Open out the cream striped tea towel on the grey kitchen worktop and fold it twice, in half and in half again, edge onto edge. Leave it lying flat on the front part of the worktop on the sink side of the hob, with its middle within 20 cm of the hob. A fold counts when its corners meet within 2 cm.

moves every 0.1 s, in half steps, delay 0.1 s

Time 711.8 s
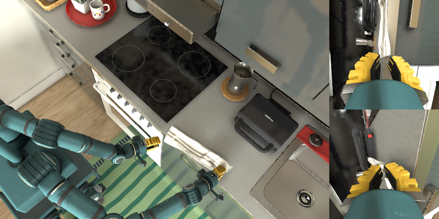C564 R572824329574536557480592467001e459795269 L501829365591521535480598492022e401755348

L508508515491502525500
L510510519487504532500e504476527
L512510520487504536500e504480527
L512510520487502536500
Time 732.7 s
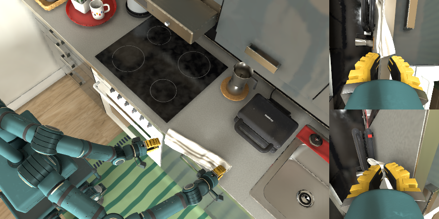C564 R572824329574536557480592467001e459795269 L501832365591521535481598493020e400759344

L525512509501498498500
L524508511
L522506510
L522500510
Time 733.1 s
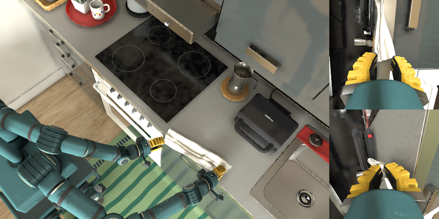C564 R572824329574536557480592467001e459795269 L506834367591519536482598493033e402764346

L523500508
L521500507
L518502505
L513500505
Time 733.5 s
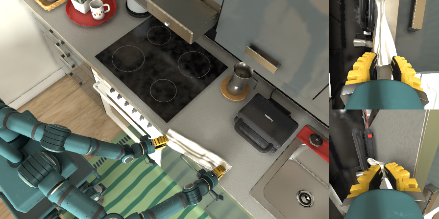C564 R572824329574536557480592467001e459795269 L511834368591519536482598493033e404767349

L510498503
L504498502
hold
hold
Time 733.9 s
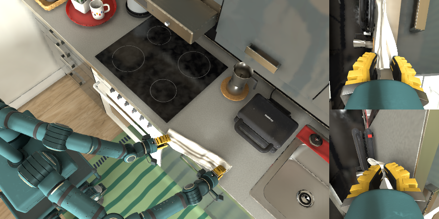C564 R572824329574536557480592467001e459795269 L513834369591519536482598493033e405768350

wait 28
L500496500
L500492500500500500467
L500490500
L502490501
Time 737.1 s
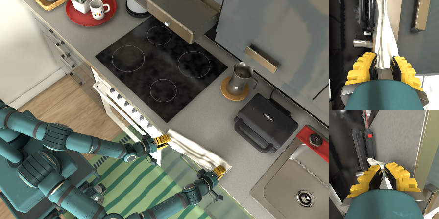C564 R572824329574536557480592467001e459795269 L513833369591519536482598493033e405768350

hold
hold
L500500500
hold
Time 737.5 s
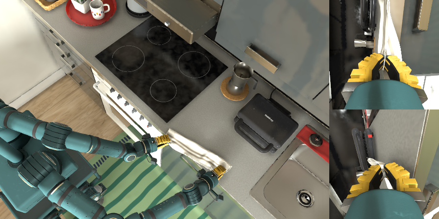C564 R572824329574536557480592467001e459795269 L513832369591519536482598493001e405767350

hold
hold
hold
hold
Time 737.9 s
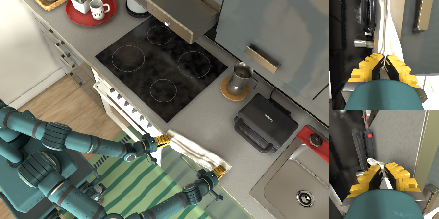C564 R572824329574536557480592467001e459795269 L513832369591519536482598493000e405767350

L500498500
hold
hold
hold
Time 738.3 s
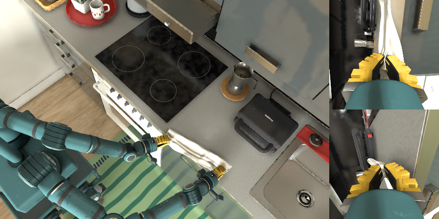C564 R572824329574536557480592467001e459795269 L513832369591519536482598493000e405767350

hold
hold
hold
hold
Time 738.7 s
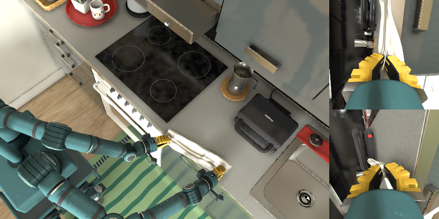C564 R572824329574536557480592467001e459795269 L513832369591519536482598493000e405767350

hold
hold
hold
hold
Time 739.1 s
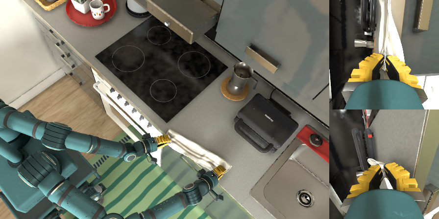C564 R572824329574536557480592467001e459795269 L513832369591519536482598493000e405767350

hold
hold
hold
hold
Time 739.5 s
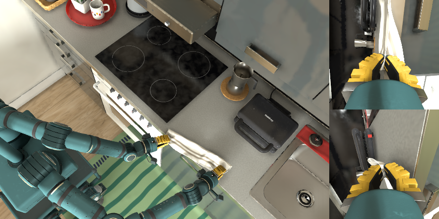C564 R572824329574536557480592467001e459795269 L513832369591519536482598493000e405767350

L502500501
hold
hold
hold
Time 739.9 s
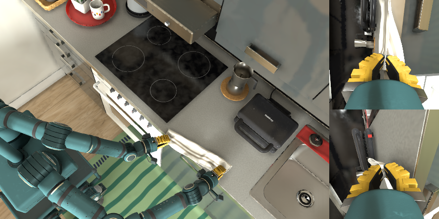C564 R572824329574536557480592467001e459795269 L513832369591519536482598493000e405767350

hold
hold
hold
hold
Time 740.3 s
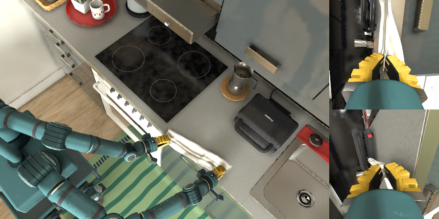C564 R572824329574536557480592467001e459795269 L513832369591519536482598493000e405767350

hold
hold
hold
hold
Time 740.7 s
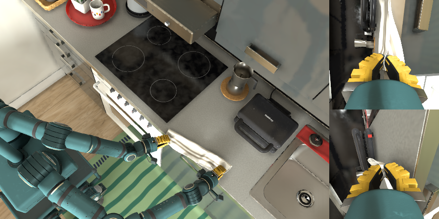C564 R572824329574536557480592467001e459795269 L513832369591519536482598493000e405767350

hold
hold
hold
hold
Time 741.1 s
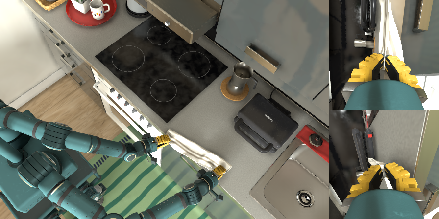C564 R572824329574536557480592467001e459795269 L513832369591519536482598493000e405767350

hold
hold
hold
hold
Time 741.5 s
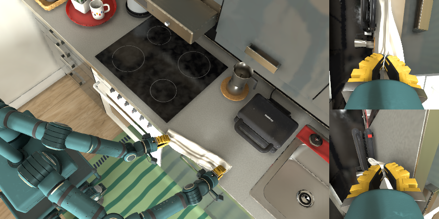C564 R572824329574536557480592467001e459795269 L513832369591519536482598493000e405767350

hold
hold
hold
hold
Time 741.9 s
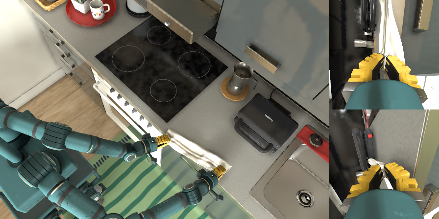C564 R572824329574536557480592467001e459795269 L513832369591519536482598493000e405767350

hold
hold
hold
hold
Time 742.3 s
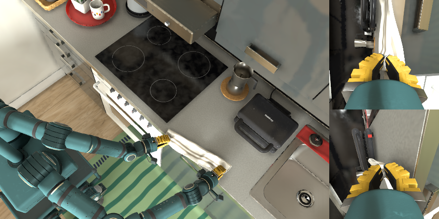C564 R572824329574536557480592467001e459795269 L513832369591519536482598493000e405767350

hold
hold
hold
hold
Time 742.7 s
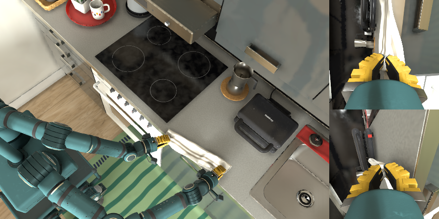C564 R572824329574536557480592467001e459795269 L513832369591519536482598493000e405767350

hold
hold
hold
hold
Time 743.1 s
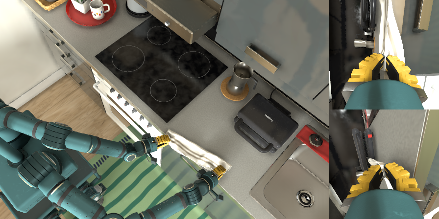C564 R572824329574536557480592467001e459795269 L513832369591519536482598493000e405767350

hold
hold
hold
hold
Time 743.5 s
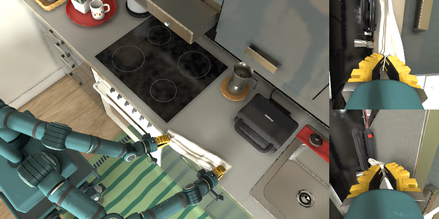C564 R572824329574536557480592467001e459795269 L513832369591519536482598493000e405767350

hold
hold
hold
hold
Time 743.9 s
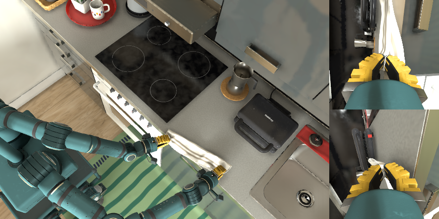C564 R572824329574536557480592467001e459795269 L513832369591519536482598493000e405767350

hold
hold
hold
hold
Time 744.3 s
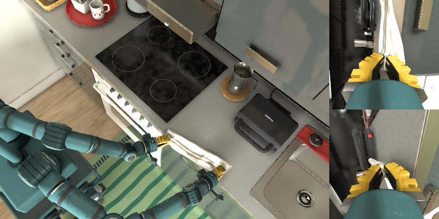C564 R572824329574536557480592467001e459795269 L513832369591519536482598493000e405767350

hold
hold
hold
hold
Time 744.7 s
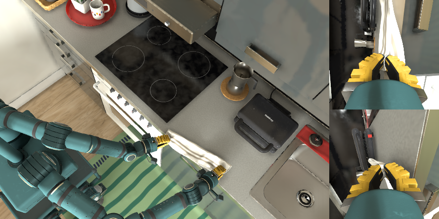C564 R572824329574536557480592467001e459795269 L513832369591519536482598493000e405767350

hold
L500492500499500502500
L501484503498500504500
L504468505496502507500
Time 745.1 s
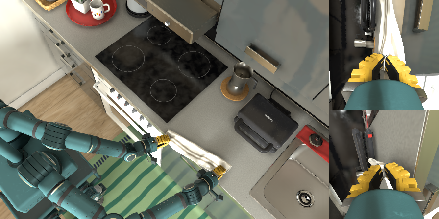C564 R572824329574536557480592467001e459795269 L513831369591520536482598493000e405766350

L506458510496502512500
R503500504 L511450517494504515500
R504498505 L516450525493506517500
R507500508 L527452535493506517500
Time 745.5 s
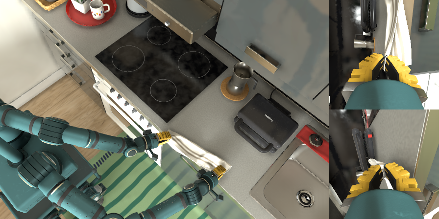C564 R572823329574536557480592467001e459795270 L514824371590527534475596491000e404758353

R508500511 L533456540495508518500
R509500512 L536470547497510514500e510492540
R510500510502500501500 L538480552497510510500
R510500510504502502500 L541494554497510505500
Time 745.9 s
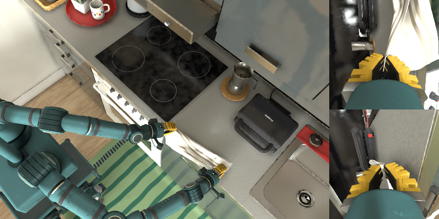C564 R574823331574536557480592467001e460795272 L520815379588538528463592489000e405753361

R509502512 L543500555499512502500
R510500515501502503500 L543506555501512498500
R509502512503502504500 L541510554499510497500
R509502509 L539516546500510496500
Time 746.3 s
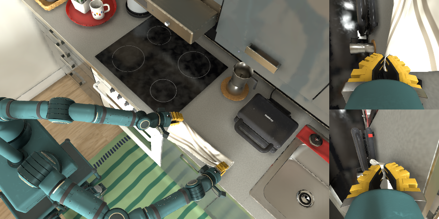C564 R576823333574536557479593469001e462796274 L528814391589541521460591491000e409757374

R507504508504502502500 L536518540500510496500
R509502509 L532520538501508494500
R507500508504502502500 L531518535501508494500
R505500507 L522516526500506496500
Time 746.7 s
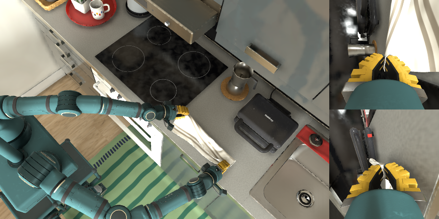C564 R578824335574536557477593471001e463796277 L536817400591538515462592494000e413768386

L516510517
L508504506499502497500
hold
R500500500
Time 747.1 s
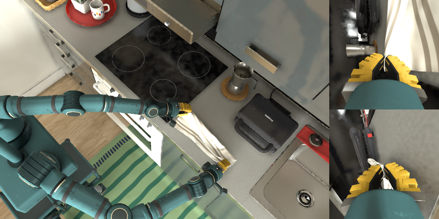C564 R578824336574536557476593473001e464796278 L539820404592536513464593495000e414776391

hold
hold
hold
hold
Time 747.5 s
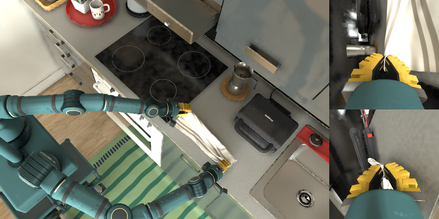C564 R578824336574536557476593473001e464796278 L539820404593536512465593495000e414776391

hold
hold
hold
hold
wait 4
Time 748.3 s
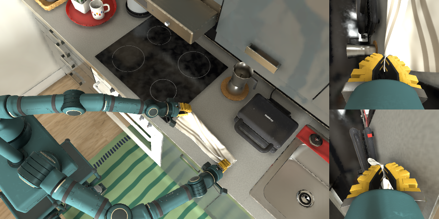C564 R578824336574536557476593473001e464796278 L539820404593536512465593495000e414776391

hold
hold
hold
hold
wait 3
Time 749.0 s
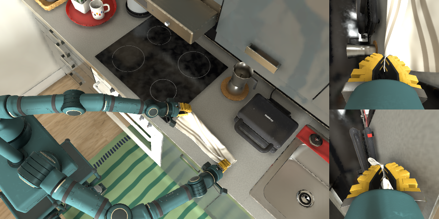C564 R578824336574536557476593472001e464796278 L539820404593536512465593495000e414776391

hold
hold
hold
hold
hold
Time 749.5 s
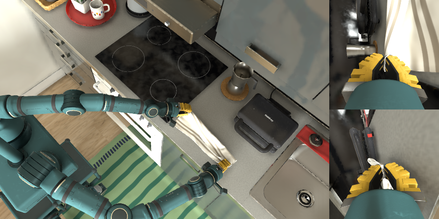C564 R578824336574536557476593472001e464796278 L539820404593536512465593495000e414776391

hold
hold
hold
hold
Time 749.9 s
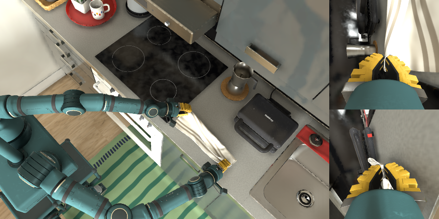C564 R578824336574536557476593473001e464796278 L539820404593536512465593495000e414776391

hold
hold
hold
hold
hold
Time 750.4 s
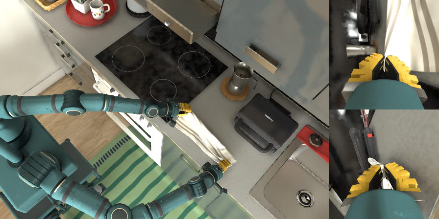C564 R578824336574536557476593473001e464796278 L539820404593536512465593495000e414776391

hold
hold
hold
hold
hold
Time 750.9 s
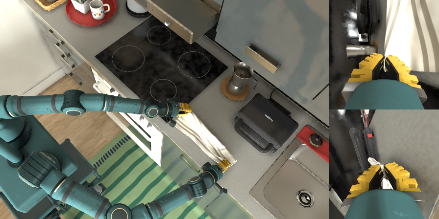C564 R578824336574536557476593472001e464796278 L539820404593536512465593495000e414776391

hold
hold
hold
hold
hold
